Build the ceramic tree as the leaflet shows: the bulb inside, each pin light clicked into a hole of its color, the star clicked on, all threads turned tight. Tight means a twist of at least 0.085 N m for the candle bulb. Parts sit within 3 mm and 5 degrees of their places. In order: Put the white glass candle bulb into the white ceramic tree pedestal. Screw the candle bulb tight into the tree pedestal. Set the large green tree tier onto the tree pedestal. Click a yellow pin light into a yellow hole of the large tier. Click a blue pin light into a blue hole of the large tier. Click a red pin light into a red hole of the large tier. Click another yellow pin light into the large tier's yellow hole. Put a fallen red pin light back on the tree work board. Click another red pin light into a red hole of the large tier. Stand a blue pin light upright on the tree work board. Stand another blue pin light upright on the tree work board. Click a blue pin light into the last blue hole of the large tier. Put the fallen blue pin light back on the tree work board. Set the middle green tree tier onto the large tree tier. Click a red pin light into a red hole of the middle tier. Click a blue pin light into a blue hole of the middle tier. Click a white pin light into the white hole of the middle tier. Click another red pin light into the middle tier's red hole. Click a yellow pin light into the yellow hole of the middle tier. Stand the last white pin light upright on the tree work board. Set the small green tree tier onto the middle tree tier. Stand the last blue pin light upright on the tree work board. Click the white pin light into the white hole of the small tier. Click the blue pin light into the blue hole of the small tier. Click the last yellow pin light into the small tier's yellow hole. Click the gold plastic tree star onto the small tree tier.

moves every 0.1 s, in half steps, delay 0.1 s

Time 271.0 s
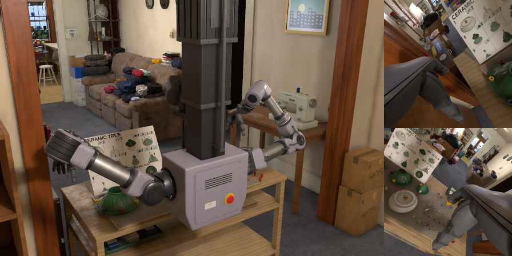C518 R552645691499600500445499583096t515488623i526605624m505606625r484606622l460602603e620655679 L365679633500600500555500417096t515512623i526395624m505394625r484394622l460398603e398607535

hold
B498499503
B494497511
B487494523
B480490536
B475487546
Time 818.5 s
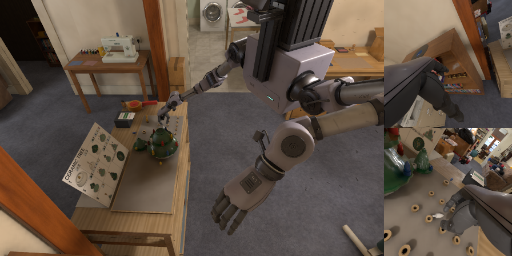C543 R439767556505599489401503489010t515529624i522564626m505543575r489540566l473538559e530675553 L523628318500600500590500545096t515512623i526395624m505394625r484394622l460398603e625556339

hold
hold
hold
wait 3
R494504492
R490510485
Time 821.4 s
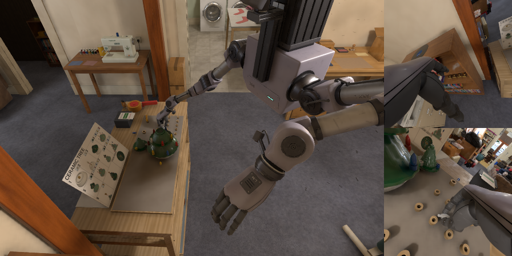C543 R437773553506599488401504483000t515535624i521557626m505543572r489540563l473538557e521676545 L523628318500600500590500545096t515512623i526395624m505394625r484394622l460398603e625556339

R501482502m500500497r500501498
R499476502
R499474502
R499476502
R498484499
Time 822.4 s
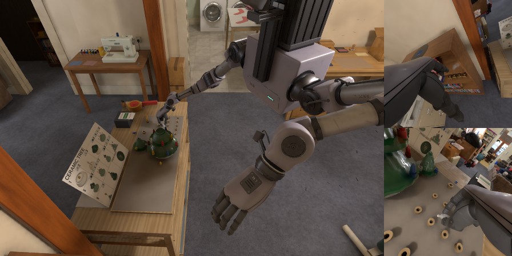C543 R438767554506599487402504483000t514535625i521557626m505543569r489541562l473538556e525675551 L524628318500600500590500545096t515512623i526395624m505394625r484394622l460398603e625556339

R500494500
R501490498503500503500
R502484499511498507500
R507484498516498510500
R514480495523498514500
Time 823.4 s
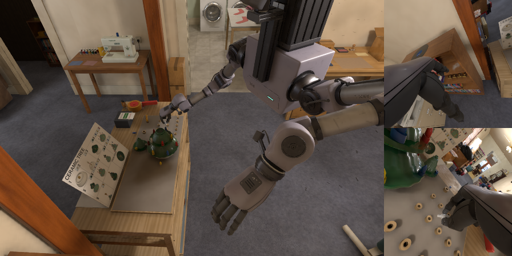C543 R443760552487598516403490479000t514535625i521557626m505543569r489541562l473538556e543678555 L524628318500600500590500545096t515512623i526395624m505394625r484394622l460398603e625556339

R528502487528496520500t502507498i499495498r500500499l500500499
R529504491526496519500
R532506490524496519500
R532506488526496519500
R535506487527496522500
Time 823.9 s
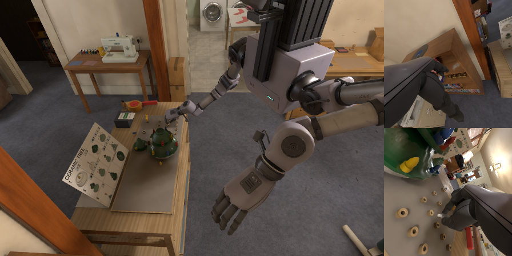C543 R451760550468586540406478472000t515536624i521557626m505543569r489541561l473538555e555680553 L524628318500600500590500545096t515512623i526395624m505394625r484394622l460398603e625556339

R532504488527496524500
R532506488527496522500
R532510490529496522500
R530514489527496522500
R525518490527496522500
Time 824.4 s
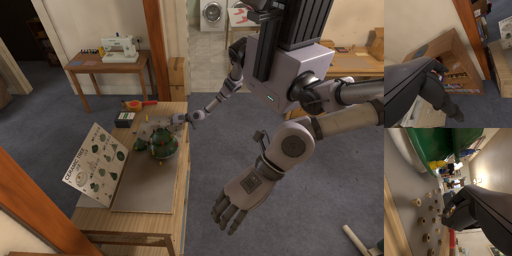C543 R459761548451565558413468463000t515536624i521557626m505543569r489541561l473538555e560683548 L524628318500600500590500545096t515512623i526395624m505394625r484394622l460398603e625556339

R521520491523496521500
R514524495520496518500
R506522500513498512500
R501518498
R501512498502500501500
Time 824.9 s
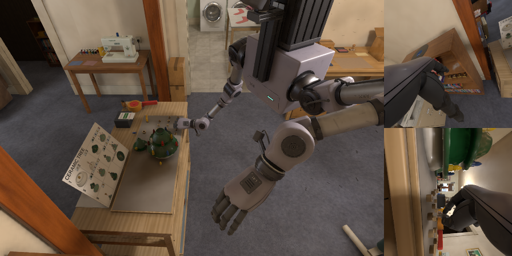C543 R462766547442549565419463456000t515536624i521557626m505543569r489541561l473538555e557687541 L524628318500600500590500545096t515512623i526395624m505394625r484394622l460398603e625556339

hold
R502502501501500498500
hold
hold
hold
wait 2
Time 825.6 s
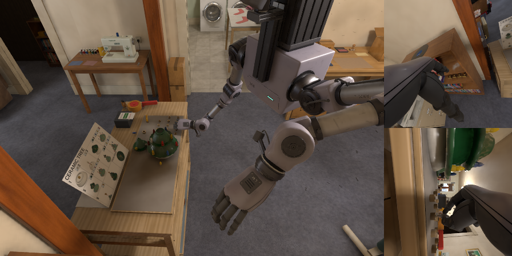C543 R462767547442549566418464455000t515536624i521557626m505543569r489541561l473538555e557687540 L524628318500600500590500545096t515512623i526395624m505394625r484394622l460398603e625556339

R499504502503500503500
R499508502505500505500
R501510498507500506500
R501508496507500506500
R502508499
R500506500503500503500
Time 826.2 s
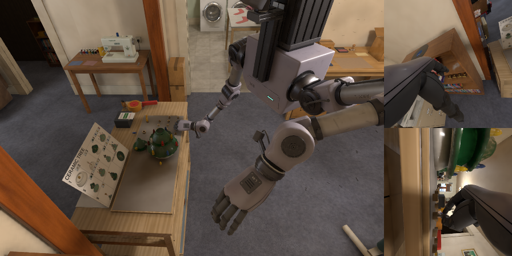C543 R462768547440543568420462454000t515536624i521557626m505543569r489541561l473538555e554689537 L524628318500600500590500545096t515512623i526395624m505394625r484394622l460398603e625556339

hold
hold
hold
R500502500503500503500
R502504499509500506500
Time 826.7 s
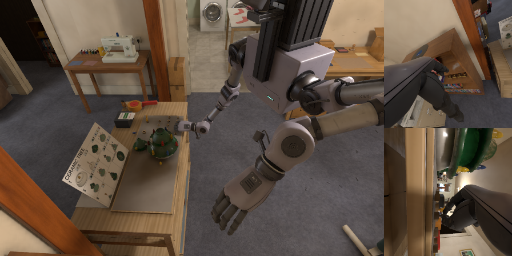C543 R462769547440541568420462453000t515536624i521557626m505543569r489541561l473538555e552689535 L524628318500600500590500545096t515512623i526395624m505394625r484394622l460398603e625556339

R501506496510500509500
R503506497510500509500
R501504498510502509500
R502504499510500509500
R501502498507500506500
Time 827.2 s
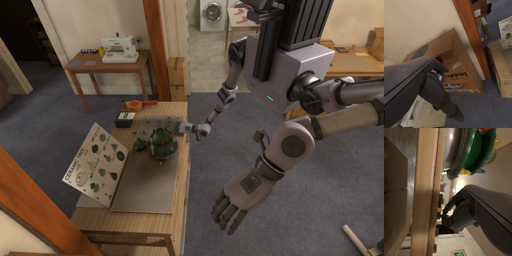C543 R462770546437530572423460450000t515536624i521557626m505543569r489541561l473538555e544691529 L524628318500600500590500545096t515512623i526395624m505394625r484394622l460398603e625556339

hold
hold
Rt501505499i500496499
Rt500502500i500499500
Rt500499500i500501500
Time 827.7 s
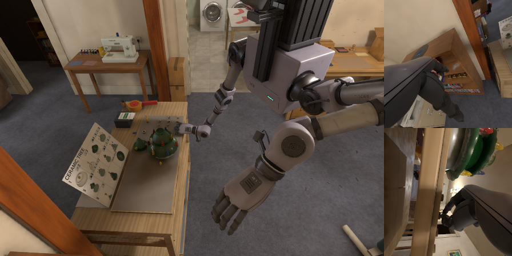C543 R462770546437528572424460449000t515536624i521557626m505543569r489541561l473538555e542691527 L524628318500600500590500545096t515512623i526395624m505394625r484394622l460398603e625556339

hold
Rt500499500i500501500
Rt500499500i500501500
Rt500497500i500503500
Rt501494500i501506500m500500502r500500502l500500501
